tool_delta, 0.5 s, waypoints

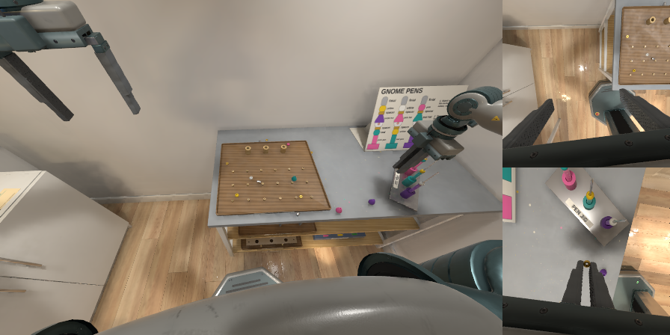R 548 487 380, -1 100 0, 6 0 -100, 12. L -327 208 322, 0 100 0, 98 0 18, 128. Base. Camera 1458, 0 79 62, 100 0 0

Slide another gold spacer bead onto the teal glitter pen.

R625488455500501500497 L500500500 B500500500
